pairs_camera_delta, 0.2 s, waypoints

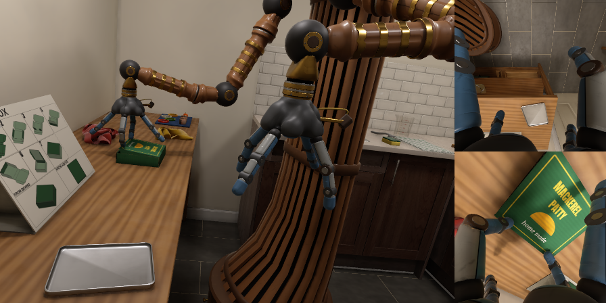R -419 -52 1355, -12 95 27, 3 28 -96, 99, tips 0 -60 179, 145 0 159, 0 59 179, -144 0 160. L 115 65 685, -13 95 28, 74 28 -62, 195, tips 0 109 179, 145 0 158, 0 -109 178, -145 0 158. Camera 1297, 13 -95 -28

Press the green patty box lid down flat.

R: position x=-1 y=+4 z=+1 grip=+1 thumb thumb_x=+0 thumb_y=-1 thumb_z=-1 index index_x=+2 index_y=+0 index_z=-2 middle middle_x=-1 middle_y=+1 middle_z=+0 ring ring_x=-3 ring_y=+0 ring_z=-3 | L: grip=-1 index index_x=+1 index_y=+0 index_z=-1 middle middle_x=+0 middle_y=+0 middle_z=+0 ring ring_x=+0 ring_y=+0 ring_z=+0
